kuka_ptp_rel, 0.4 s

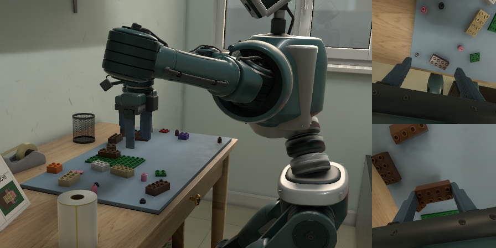R joints 89 30 -95 86 -91 84 -35, 510 -130 74, 0 0 -100, -100 -3 0, 63. L joints 115 60 -108 134 -78 85 -109, 321 214 156, 0 0 -100, 0 -100 0, 84. Torso joints 306. Base. Camera -134 1160 449, 32 -92 -23, -94 -34 4

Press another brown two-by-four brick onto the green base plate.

R: PTP_REL {A1 0.82, A2 -13.00, A3 -1.04, A4 -9.33, A5 1.84, A6 -0.13, A7 4.36}
R: GRIP(52.7)
L: PTP_REL {A1 1.06, A2 -0.13, A3 -0.52, A4 -0.09, A5 0.67, A6 -0.06, A7 -0.14}
SET_torso({t1 -2.8})
